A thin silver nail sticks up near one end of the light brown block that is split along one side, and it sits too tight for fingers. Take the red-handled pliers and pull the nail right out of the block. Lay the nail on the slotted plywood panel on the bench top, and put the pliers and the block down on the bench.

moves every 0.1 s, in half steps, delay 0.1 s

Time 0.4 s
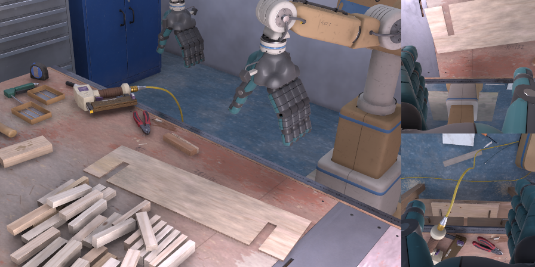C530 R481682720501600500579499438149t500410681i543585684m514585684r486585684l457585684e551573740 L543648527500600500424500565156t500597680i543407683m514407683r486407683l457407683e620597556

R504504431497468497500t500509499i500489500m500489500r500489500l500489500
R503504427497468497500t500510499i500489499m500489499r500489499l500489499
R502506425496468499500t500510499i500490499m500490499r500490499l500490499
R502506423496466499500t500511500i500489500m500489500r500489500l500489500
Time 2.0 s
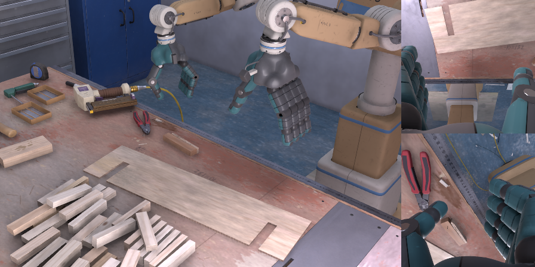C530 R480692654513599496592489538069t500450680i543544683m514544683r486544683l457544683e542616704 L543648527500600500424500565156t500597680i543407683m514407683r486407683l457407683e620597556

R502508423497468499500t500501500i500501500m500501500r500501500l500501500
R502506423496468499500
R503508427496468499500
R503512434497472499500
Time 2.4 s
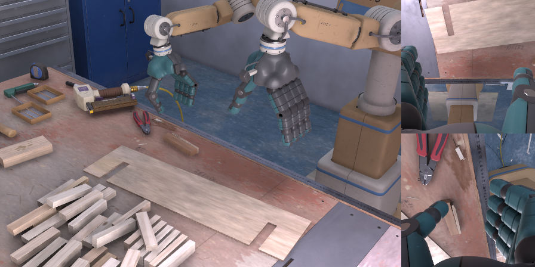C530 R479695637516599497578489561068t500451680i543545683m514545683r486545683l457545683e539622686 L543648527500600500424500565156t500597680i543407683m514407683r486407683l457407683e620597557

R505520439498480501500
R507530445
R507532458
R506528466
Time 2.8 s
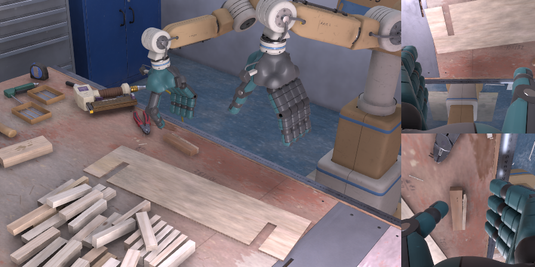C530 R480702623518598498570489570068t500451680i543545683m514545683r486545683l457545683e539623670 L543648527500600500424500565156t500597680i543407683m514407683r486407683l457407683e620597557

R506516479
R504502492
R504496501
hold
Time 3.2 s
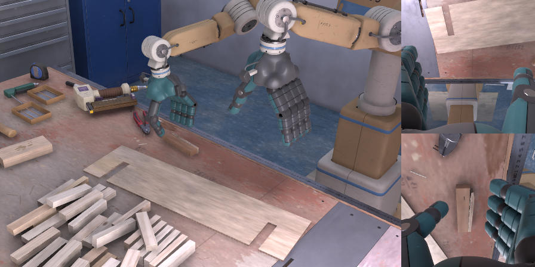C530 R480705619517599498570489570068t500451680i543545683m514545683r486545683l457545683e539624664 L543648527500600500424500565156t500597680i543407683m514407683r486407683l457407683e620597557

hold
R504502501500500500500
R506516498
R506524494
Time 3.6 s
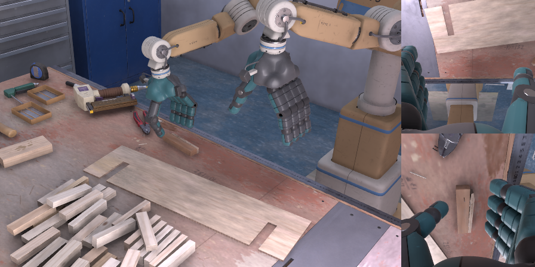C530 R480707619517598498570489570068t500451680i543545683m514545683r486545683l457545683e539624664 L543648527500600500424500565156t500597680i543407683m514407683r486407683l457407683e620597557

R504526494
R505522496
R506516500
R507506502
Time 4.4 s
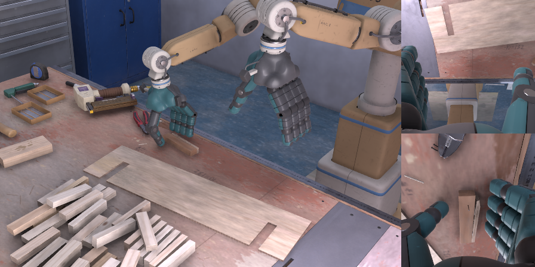C530 R480714618517599498570490570068t500452680i543545683m514545683r486545683l457545683e539623658 L543648527500600500424500565156t500597680i543407683m514407683r486407683l457407683e620597557

Rt500506500i500494500m500494500r500494500l500494500
Rt500511500i500488500m500488500r500488500l500488500
Rt500512500i500488500m500488500r500488500l500488500
Rt500512500i500488500m500488500r500488500l500488500
Rt500512500i500488500m500488500r500488500l500488500
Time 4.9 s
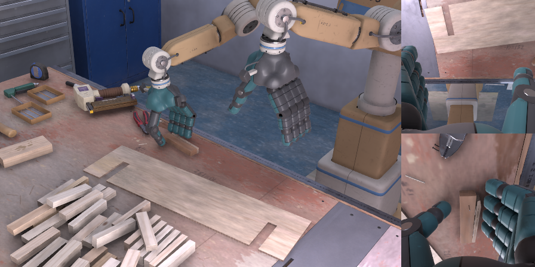C530 R479714618516599498570490570053t500458680i543536683m514536683r486536683l457536683e539623658 L543648527500600500424500565156t500597680i543407683m514407683r486407683l457407683e620597557

Rt500512500i500489500m500489500r500489500l500489500
Rt500511500i500495500m500495500r500495500l500495500
Rt500501500i500500499m500500499r500500499l500500499
Rt500509497i500497499m500497499r500497499l500497499
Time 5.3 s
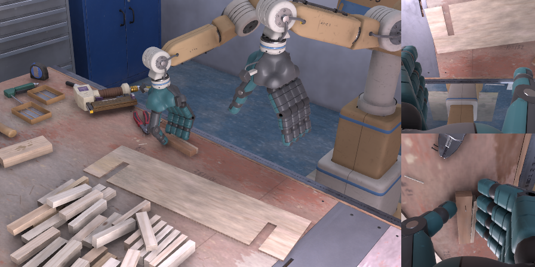C530 R480714618517599498570490570033t500467681i543526684m514526684r486526684l457526684e539623658 L543648527500600500424500565156t500597680i543407683m514407683r486407683l457407683e620597557

Rt500518493i500492497m500492497r500492497l500492497
Rt500524490i500489497m500489497r500489497l500489497
Rt500523491
Ri500489497m500489497r500488497l500489497
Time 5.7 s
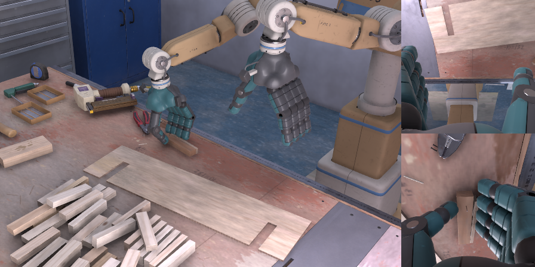C530 R480714618517599498570489570031t500470679i543526683m514526683r486526683l457526683e539623658 L543648527500600500424500565156t500597680i543407683m514407683r486407683l457407683e620597557

hold
hold
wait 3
R505488503
R505476503
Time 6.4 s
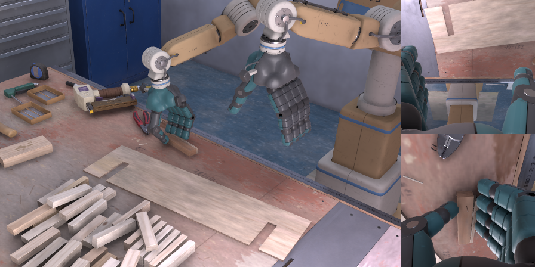C530 R480714618517598498570489570030t500470679i543526683m514526683r486526683l457526683e539622657 L543648527500600500424500565156t500597680i543407683m514407683r486407683l457407683e620597557

R504468501
R507470502t500516495i500492498m500492498l500492498
R504474501t500514496r500491498l500492498
Rt500512497i500493498r500492498l500493498
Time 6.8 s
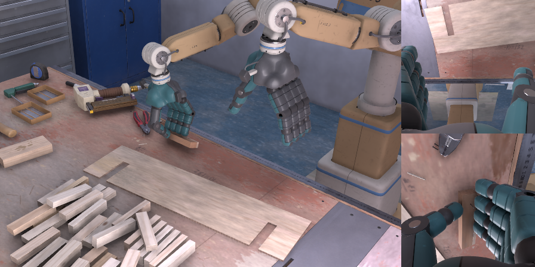C530 R480709618517599498570489570019t500478676i543522683m514522683r486522683l457522683e539623661 L543648527500600500424500565156t500597680i543407683m514407683r486407683l457407683e620597557

R506492500t500510498
Rt500509498i500494498m500493498r500493498l500494498
Rt500508498m500494498r500494498l500495498
R505494503t500507498i500495498m500495498r500495498
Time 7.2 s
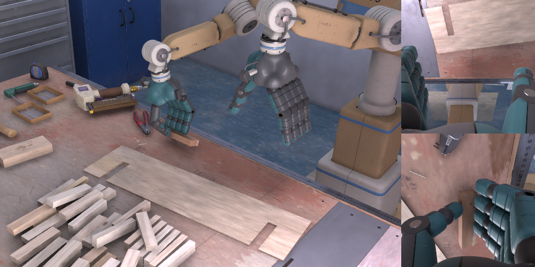C530 R480708618517599498570489570019t500477677i543522683m514522683r486522683l457522683e539623661 L543648527500600500424500565156t500597680i543407683m514407683r486407683l457407683e620597557

Rt500505499i500496499r500496499l500496499
R508492504t500504499m500496499
R510490503i500497499l500497499
R508490504t500503499m500497499
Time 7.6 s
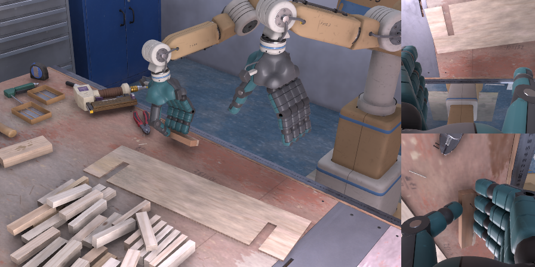C530 R480708618517599498570489570020t500477678i543522683m514522683r486522683l457522683e539624662 L543648527500600500424500565156t500597680i543407683m514407683r486407683l457407683e620597557

Rt500505499i500496499m500495499r500495499l500496499
Rt500504499m500496499
Rr500496499
R508494497500498500500t500504499i500497499l500497499 Lt500496500i500504500m500504500r500504500l500504500
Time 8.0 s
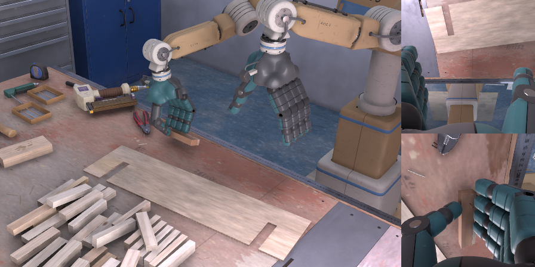C530 R480708618517599498570489570020t500476678i543521683m514521683r486521683l457521683e539624663 L543648527500600500424500565156t500597680i543407683m514407683r486407683l457407683e620597557

R518494485m500497499r500497499 Lt500490500i500510500m500510500r500510500l500510500
R532494470502498499500 Lt500488500i500512500m500512500r500512500l500512500
R547494457504496499500t500503499 Lt500489500i500511500m500511500r500511500l500511500
R555492445504496499500 Lt500490499i500511500m500511500r500511500l500511500
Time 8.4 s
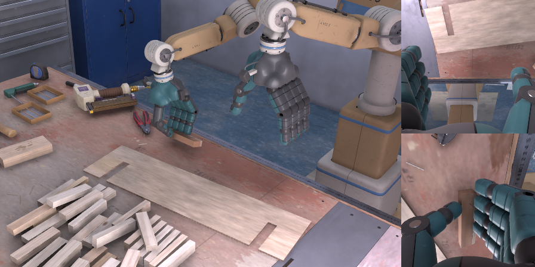C530 R484707615517598499569488571020t500476678i543521683m514521683r486521683l457521683e541626661 L543648527500600500424500565148t500589681i543415684m514415684r486415684l457415684e620597557

R559492442506496498500i500498499l500498499 Lt500490500i500511500m500511500r500511500l500511500
R559494442505494496500 Lt500490500i500511500m500511500r500511500l500511500
R558496440503494497500i500497499l500497499 Lt500490500i500511500m500511500r500511500l500511500
R557498438503496497500 Lt500490500i500511500m500511500r500511500l500511500
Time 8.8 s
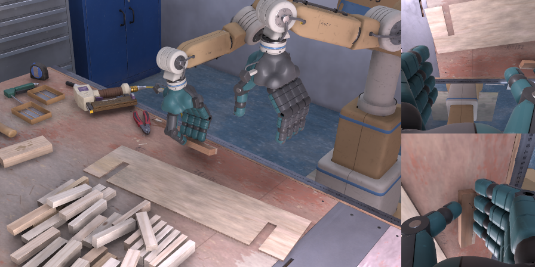C530 R495707602519598504566485573020t500475678i543521683m514521683r486521683l457521683e546630654 L543648527500600500424500565124t500578681i543428684m514428684r486428684l457428684e620597557

R558496440505496496500 Lt500490500i500511500m500511500r500511500l500511500
R557494445505496496500 Lt500490500i500511500m500511500r500511500l500511500
R558496447505494496500 Lt500490500i500511500m500511500r500511500l500511500
R559498449505494496500 Lt500490500i500511500m500511500r500511500l500511500
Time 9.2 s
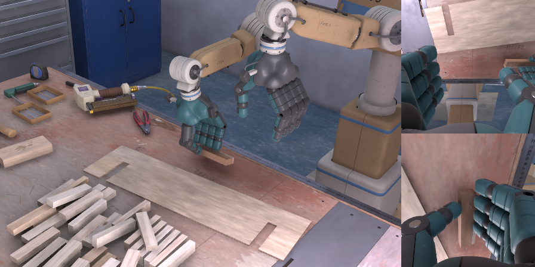C530 R507707589521597508564480575020t500475678i543521683m514521683r486521683l457521683e552631643 L543648527500600500424500565102t500568681i543440684m514440684r486440684l457440684e620597557

R557496449503496497500 Lt500490500i500512500m500512500r500512500l500512500
R557496451503496497500 Lt500490500i500512500m500512500r500512500l500512500
R554496452506496498500 Lt500489500i500512500m500512500r500512500l500512500
R547498459506496498500 Lt500489500i500512500m500512500r500512500l500512500
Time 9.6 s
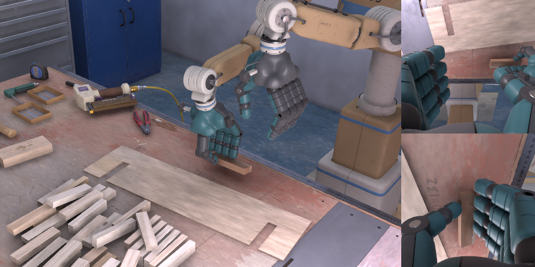C530 R519708577523597512560476576020t500475678i543521683m514521683r486521683l457521683e558631633 L543648527500600500424500565079t500558681i543454684m514454684r486454684l457454684e620597557

R533502472 Lt500489500i500513500m500513500r500513500l500513500
R521508487t500505499 Lt500489500i500513500m500513500r500513500l500513500
R511512496 Lt500488499i500513499m500513499r500513499l500513499
R508510499 Lt500488500i500513500m500513500r500513500l500513500
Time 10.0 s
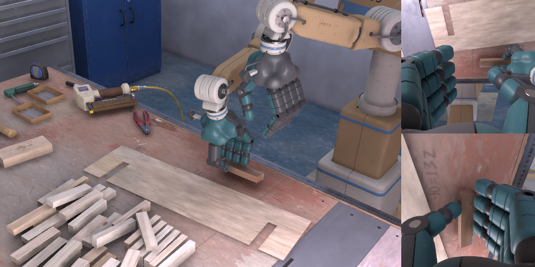C530 R526709570524596515559473577020t500475678i543521683m514521683r486521683l457521683e561629626 L543648527500600500424500565054t500548681i543468684m514468684r486468684l457468684e620597557

R504502501 Lt500487500i500513500m500513500r500513500l500513500
Lt500487500i500505500m500505500r500505500l500505500
Lt500487500i500505500m500505500r500505500l500505500
Lt500487500
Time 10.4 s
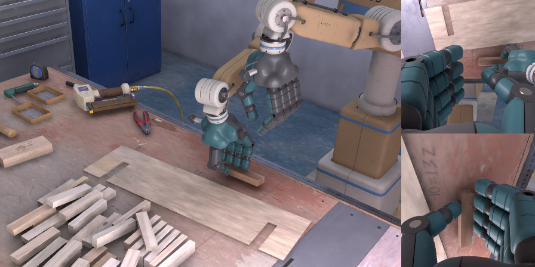C530 R527711570524596515558474577020t500475679i543521683m514521683r486521683l457521683e561628625 L543648527500600500424500565027t500535681i543482684m514482684r486482684l457482684e620597557

Lt500487500
Lt500495498i500503499m500503499r500503499l500503499
R505496503t500504500m500498500r500498500 Lt500498500i500501500m500501500r500501500l500501500
R503498503 Lt500496500
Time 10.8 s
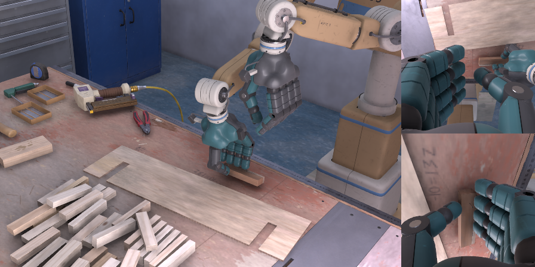C530 R527711570524596515559474577020t500475679i543521683m514521683r486521683l457521683e561628625 L543648527500600500424500565013t500523681i543484684m514484684r486484684l457484684e620597557

R501500504 Lt500492498i500503499m500503499r500503499l500503499
R502500506t500504499 Lt500498500i500499500m500499500r500499500l500499500
Rt500503499i500498500l500498500 Lt500497499i500501500m500501500r500501500l500501500
Rt500502500m500499500r500499500 Lt500500501i500499500m500499500r500499500l500499500
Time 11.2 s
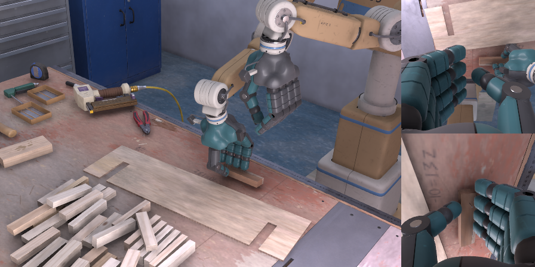C530 R526713570524596515558474577021t500475679i543521683m514521683r486521683l457521683e561628625 L543648527500600500424500565007t500519680i543486683m514486683r486486683l457486683e620597557

Rt500501500i500499500l500499500
Li500499500m500499500r500499500l500499500
Rt500501500m500499500
Ri500500499m500500499r500501500l500500499
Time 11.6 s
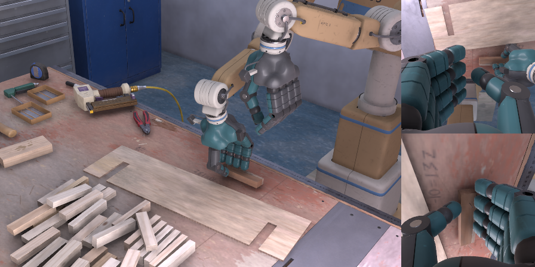C530 R526712570524596515559474577021t500474680i543521684m514521684r486521684l457521684e561628625 L543648527500600500424500565008t500519680i543485683m514485683r486485683l457485683e620597557

Rt500499500i500501500m500501500l500501500
Rt500498500i500502500m500502500r500502500l500502500
Rt500497499i500503500m500503500r500503500l500503500
Rt500497499i500504500m500504500r500504500l500504500
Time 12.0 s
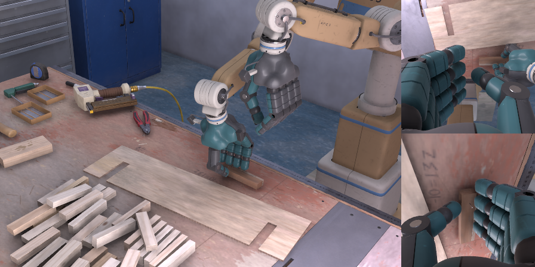C530 R526712570524596515559474577022t500474680i543522683m514522683r486522683l457522683e561628625 L543648527500600500424500565009t500519681i543485683m514485683r486485683l457485683e620597557

Rt500495500i500507500m500508500r500507500l500507500
hold
Rm500504500
hold
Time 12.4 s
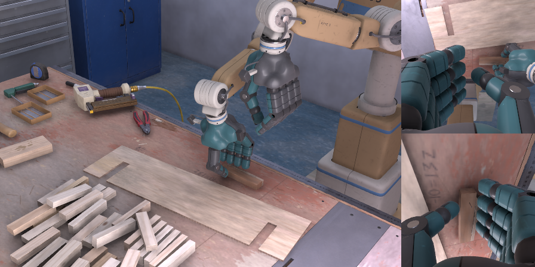C530 R526713570524596515559474577032t500470679i543528683m514528683r486528683l457528683e561628625 L543648527500600500424500565009t500519681i543485683m514485683r486485683l457485683e620597557

Rt500498501
hold
R503484501
R501466502
R493456511
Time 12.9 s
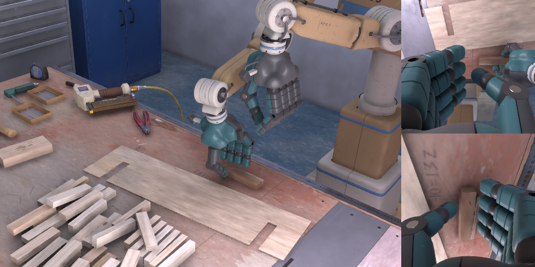C530 R526711570524596515559474577036t500468680i543530683m514530683r486530683l457530683e561628625 L543648527500600500424500565009t500519681i543485683m514485683r486485683l457485683e620597557

R482460527499504503500
R503494503500500500500
R516510490
hold
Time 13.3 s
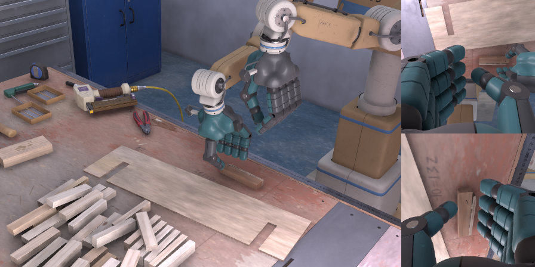C530 R525707571524596514559474577036t500468680i543530683m514530683r486530683l457530683e560629628 L543648527500600500424500565009t500519681i543485683m514485683r486485683l457485683e620597557

R504494501
hold
R504496505t500499500
R497488510t500494500i500506500m500506500r500506500l500506500 L508496504501504502500
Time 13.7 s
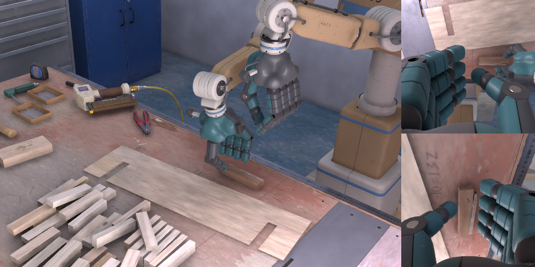C530 R525707571524596514559474577036t500468680i543530683m514530683r486530683l457530683e560629627 L543648527500600500424500565009t500519681i543485683m514485683r486485683l457485683e620597557

R487476517t500488500i500512500m500512500r500512500l500512500 L508496504504508505500
R477472531499502503500t500486500i500514500m500514500r500514500l500514500 L508498506510514509500
R467476547497506505500 L509500508513520513500
R457480561496510508500 L509500508513524514500
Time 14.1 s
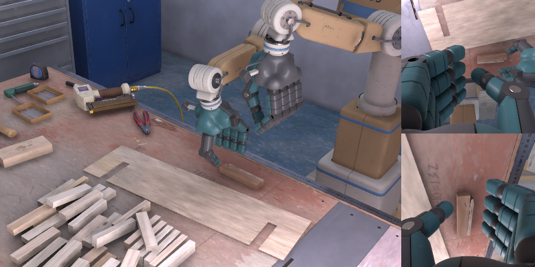C530 R520703576522597513560475576057t500458681i543541684m514541684r486541684l457541684e559630630 L543648528495600505430493571009t500519681i543485683m514485683r486485683l457485683e622600556

R447480573495514510500 L507498508513526514500
R443484581495516510500 L507498508514526516500
R442488585495514510500 L509496508512526517500
R442490585496516508500 L511496507510526518500
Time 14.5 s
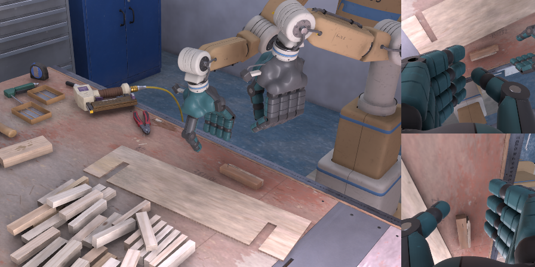C530 R508700592516598508569483570065t500454680i543544683m514544683r486544683l457544683e554634646 L544649530486598517447478582009t500519681i543485683m514485683r486485683l457485683e626605554

R444492584499516504500 L511494507510526518500
R446494584501516504500 L513494508511526520500
R450496582499518504500 L513490506509526520500
R451500586499518504500 L515490508509526520500
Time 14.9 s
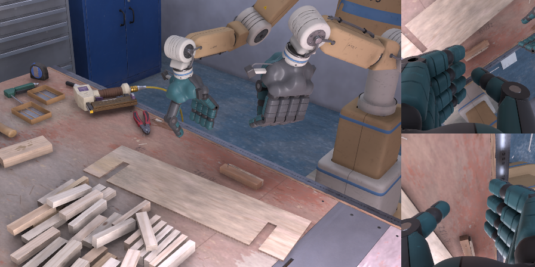C530 R495699610513599505578487561065t500454680i543544683m514544683r486544683l457544683e548633662 L545648531477593528468466589009t500519681i543485683m514485683r486485683l457485683e631610551

R449500587500518506500 L514488510507526521500
R447500588501518504500 L515490508507526521500
R447500588501516504500 L516486509505524521500
R449500585500516506500 L518486509503524522500
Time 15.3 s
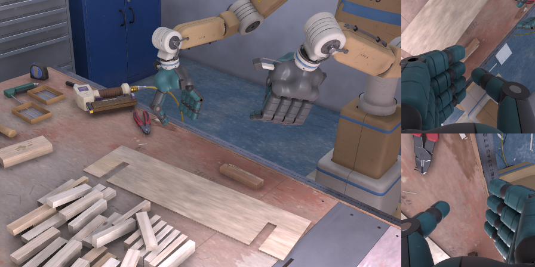C530 R482700630511599503586489550065t500453680i543544683m514544683r486544683l457544683e543628676 L547646533469587537493458591009t500519681i543485683m514485683r486485683l457485683e636615549

R451500586500518506500 L520486508503524522500
R451500586499518504500 L520484508504524524500
R452498584499516504500 L520482508504524524500
R455498581502516506500 L522482507501524523500
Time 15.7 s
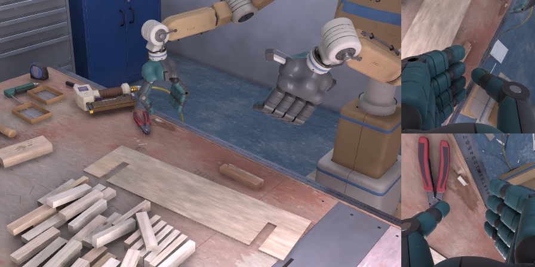C530 R470702649509600502592491538065t500453680i543544683m514544683r486544683l457544683e539622685 L550643535461580545517458589009t500519681i543485683m514485683r486485683l457485683e641620547

R459500577502516506500 L522484509501522523500
R466498562501512504500 L520486508502518518500
R479496543501508504500 L516490503502512512500
R491494522 L511492501501508508500
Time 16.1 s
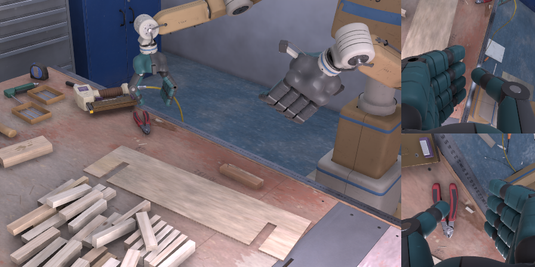C530 R461702664507600501596493528065t500453680i543544683m514544683r486544683l457544683e535616687 L554640537457574552537462585009t500519681i543485683m514485683r486485683l457485683e646623546

L507496502
hold
hold
hold
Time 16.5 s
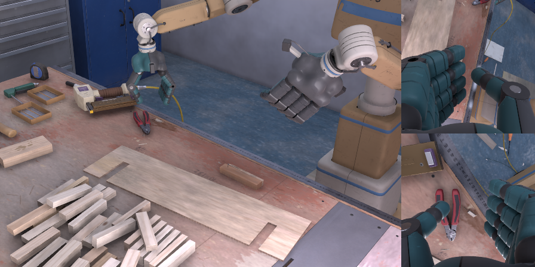C530 R460702666506600502596494527065t500453680i543544683m514544683r486544683l457544683e534615687 L555640537456572553540463584009t500519681i543485683m514485683r486485683l457485683e647624546

hold
hold
R506494498 L507494502
L507492502
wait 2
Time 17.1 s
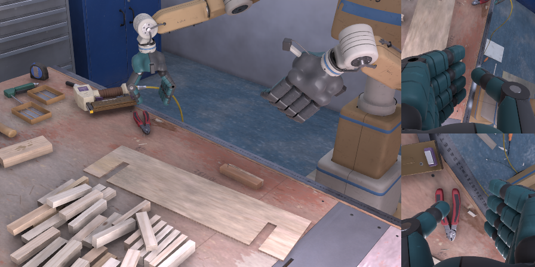C530 R460703665506600502596494527065t500453680i543544683m514544683r486544683l457544683e534615687 L555639537456572553540463584009t500519681i543485683m514485683r486485683l457485683e648624546

hold
L504498501
L503502501
Re493504485 L502506499e492498496
Re493508492 L504510501e492506494
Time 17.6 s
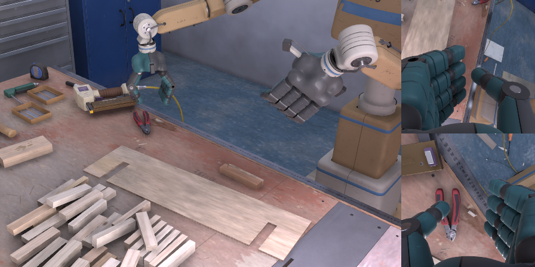C530 R460702665506600502596494527065t500453680i543544683m514544683r486544683l457544683e534615687 L555640537456572553540462584009t500519681i543485683m514485683r486485683l457485683e648624546

R504494501e493512492 L504512501e492510494
Re491510492 L504514501e492510496
Re492514494 L504518501e492514496
Re492516496 L504524501e492518496
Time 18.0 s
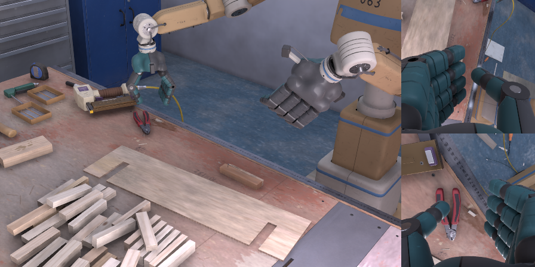C530 R460702665505600502596494527065t500453680i543544683m514544683r486544683l457544683e534618690 L555644537456572553540462584009t500519681i543485683m514485683r486485683l457485683e647628545

Re491518499 L503526501e492522496
R504492501e491520499 L503528501e492524496
Re491522499 L504530501e492526496
Re491522499 L504534501e492530496
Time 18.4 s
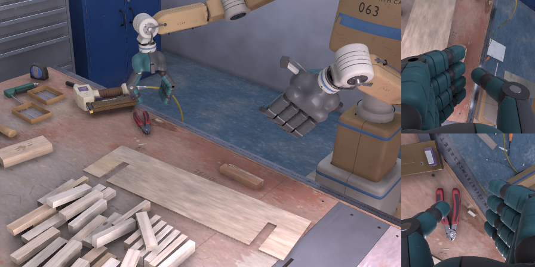C530 R460702665505600502596494527065t500453680i543544683m514544683r486544683l457544683e534622693 L555651537456572553540462584009t500519681i543485683m514485683r486485683l457485683e647634545

Re489524499 L504536501e492532496
Re489524498 L504538501e492534496
Re489524498 L503538501e492532496
Re489524498 L503540501e493534498
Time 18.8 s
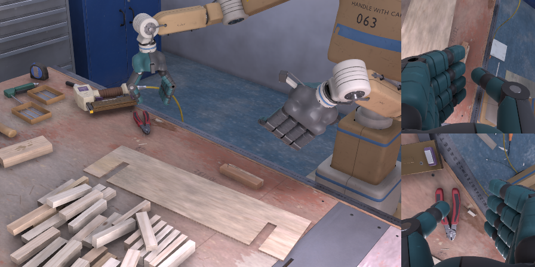C530 R460702665505600502596494527065t500453680i543544683m514544683r486544683l457544683e533628697 L555660537456572553540462584009t500519681i543485683m514485683r486485683l457485683e647643545

Re488524496 L504540501e493534498
Re490524495 L504540501e493534498
Re490524495 L504542501e493534498
Re490524495 L504542501e493534498
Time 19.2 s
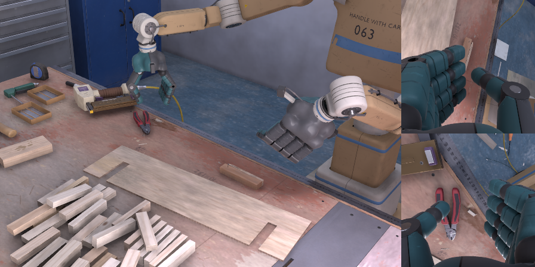C530 R460702665505600502596494527065t500453680i543544683m514544683r486544683l457544683e532633700 L555670537456572553540462584009t500519681i543485683m514485683r486485683l457485683e647652545

Re490524495 L503538501e493534498
Re489524493 L503536501e492534496
Re489524493 L504536501e492534496
Re489524493 L504536501e492534496
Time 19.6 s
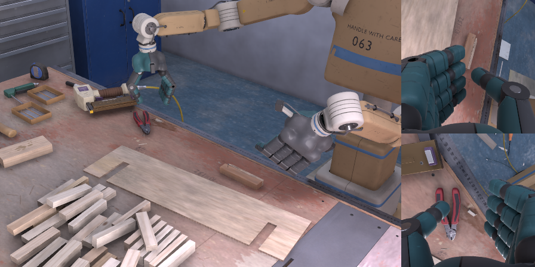C530 R460702665505600502596494527065t500453680i543544683m514544683r486544683l457544683e531637703 L555679537456572553540462584009t500519681i543485683m514485683r486485683l457485683e647662546

Re489524493 L504534501e492534496
Re489524493 L503532501e492532494
Re489524493 L503528501e492532494
Re489524491 L503526501e491532492
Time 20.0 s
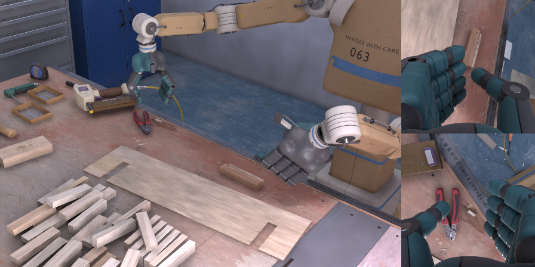C530 R460702665505600502596494527065t500453680i543544683m514544683r486544683l457544683e529641705 L555687537456572553540462584009t500519681i543485683m514485683r486485683l457485683e647671545

R503496501e490522491 L504524499e492526494
Re492520488 L504520499e492518496
R504496501e492516488 L503516501e492514496
Re494518487 L503514501e493512498
